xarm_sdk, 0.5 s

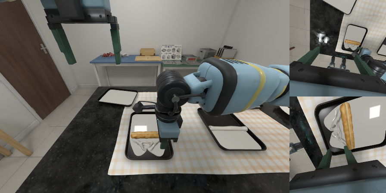R 410 -62 67, -1 0 -100, 100 1 -1, 40. L 473 130 326, 0 0 -100, 0 -100 0, 110. Base. Head 0 35. Camera 215 0 389, 82 0 -57, 0 -100 0
right.set_servo_cartesian([410.4, -62.2, 67.2, -179.7, 0.2, 90.5])
right.set_gripper_position(310)
left.set_servo_cartesian([473.1, 129.5, 325.8, 180.0, 0.1, 0.2])
left.set_gripper_position(850)
base.move(0.0, 0.0, 0.0)
head.move(0.1, 35.1)

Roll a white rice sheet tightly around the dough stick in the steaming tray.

right.set_servo_cartesian([408.3, -62.3, 43.1, -179.9, 0.2, 90.5])
right.set_gripper_position(279)
left.set_servo_cartesian([473.0, 129.2, 325.8, 180.0, 0.1, 0.2])
base.move(0.0, -0.2, 0.0)
